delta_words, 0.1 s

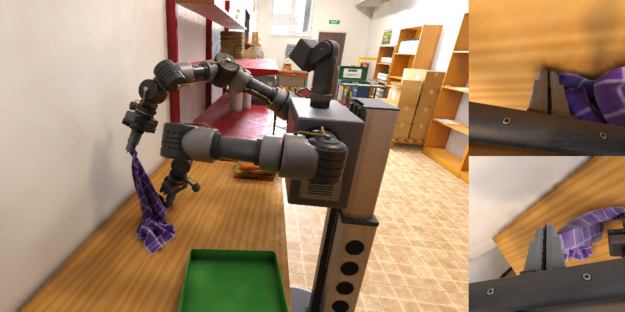R -344 336 912, -37 90 -21, 45 38 81, 2. L -239 596 989, -31 94 14, -48 -3 -87, 2. Base. Camera 1414, 2 36 93, 100 -4 0

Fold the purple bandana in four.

R right 8 up 8 away 40 tipaway 1 cw 4 tipright 1 close 2 L right 6 up 10 near 7 tipaway 1 cw 2 open 3 B500500500
